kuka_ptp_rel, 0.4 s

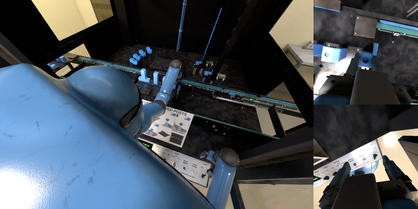R joints -25 0 115 -1 -110 10, 407 -67 113, 8 3 -100, 26 -97 0, 94. L joints 27 39 77 -1 -92 3, 660 515 247, 36 21 -91, 51 -86 0, 37. Torso joints 686. Base. Head 51 53. Camera 77 58 854, 38 47 -80, 77 -63 0

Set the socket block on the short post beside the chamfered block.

L: PTP_REL {A1 0.00, A2 0.40, A3 0.54, A4 0.00, A5 -0.92, A6 -0.02}
L: GRIP(0.0)
